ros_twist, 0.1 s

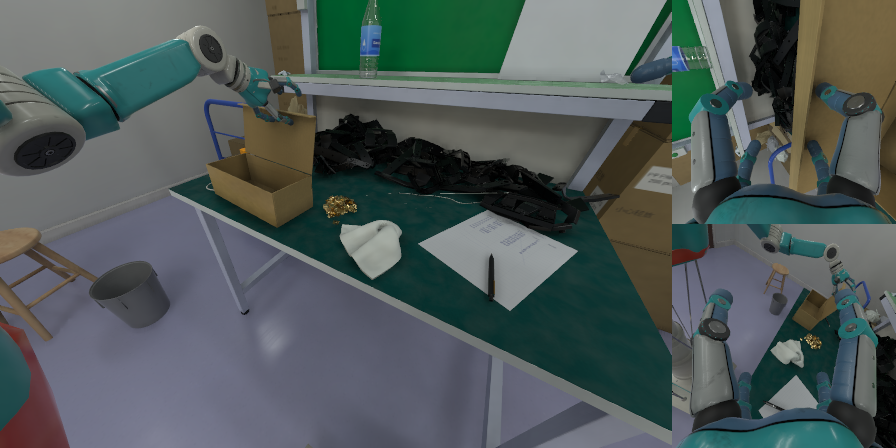R 445 -68 373, -22 91 -35, 93 9 -35, 126, tips 0 -73 123, 72 0 123, 0 72 123, -72 0 123. L 640 527 259, 86 -8 -51, -42 -68 -60, 89, tips 0 51 123, 51 0 123, 0 -51 123, -51 0 123. Camera 150 47 354, 68 44 -59, 54 -84 0

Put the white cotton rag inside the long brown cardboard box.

right_twist: {linear: {x: 0.000, y: 0.000, z: 0.000}, angular: {x: 0.00, y: 0.00, z: 0.00}}
right_gripper: {position: 0.126}
right_thumb: {thumb_x: 0.000, thumb_y: 0.000, thumb_z: 0.000}
right_index: {index_x: 0.000, index_y: 0.000, index_z: 0.000}
right_middle: {middle_x: 0.000, middle_y: 0.000, middle_z: 0.000}
right_ring: {ring_x: 0.000, ring_y: 0.000, ring_z: 0.000}
left_twist: {linear: {x: -0.139, y: -0.078, z: -0.011}, angular: {x: 0.07, y: 0.05, z: -0.09}}
left_gripper: {position: 0.107}
left_thumb: {thumb_x: 0.000, thumb_y: 0.080, thumb_z: 0.000}
left_index: {index_x: 0.080, index_y: 0.000, index_z: 0.000}
left_middle: {middle_x: 0.000, middle_y: -0.080, middle_z: 0.000}
left_ring: {ring_x: -0.090, ring_y: 0.000, ring_z: 0.000}
